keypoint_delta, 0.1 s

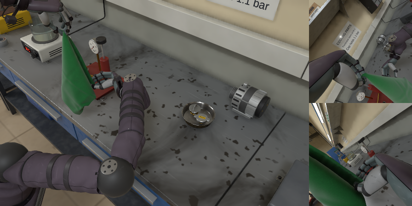R -261 671 847, -96 24 14, 14 -3 99, 16, tips 15 27 140, 21 58 140, 4 57 140, -12 56 136, -28 60 121. L -315 427 825, 16 93 33, -92 27 -29, 0, tips 14 -34 140, 21 -45 142, 4 -45 141, -13 -43 136, -27 -44 121. Camera 856, 0 68 73, 100 0 0

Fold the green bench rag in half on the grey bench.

R500500500499500495501500505t500498499i500503500m500502501r500505500l500503500 L500500500496501498504499501t502486496i498509496m501504498r500500500l500499500
